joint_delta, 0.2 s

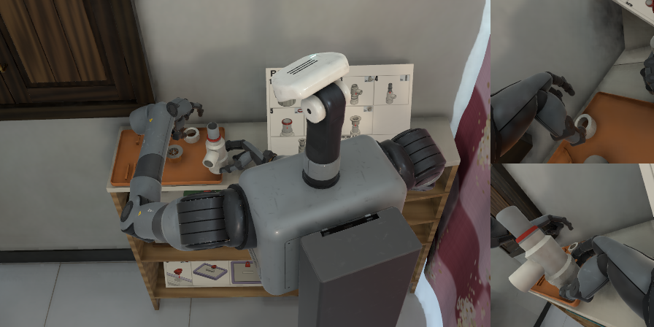R joints 22 31 -55 80 -105 -8 -137, 547 72 61, 19 93 -30, 98 -19 1, 51, tips 17 12 124, 27 80 125, 6 79 125, -14 42 57. L joints 37 31 -28 74 72 -46 -36, 708 123 86, 21 -25 -95, -61 72 -33, 44, tips 17 -5 121, 27 -88 122, 6 -44 75, -13 -40 66. Torso joints 736. Base. Camera -551 308 1325, 63 -18 -75, -33 -94 -6

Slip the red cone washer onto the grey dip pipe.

R500501500501500500500485t504538490i500481497m499483496r500499500 L499500500503498501501502t500503501i500497501m500499505r500500499 B500500500
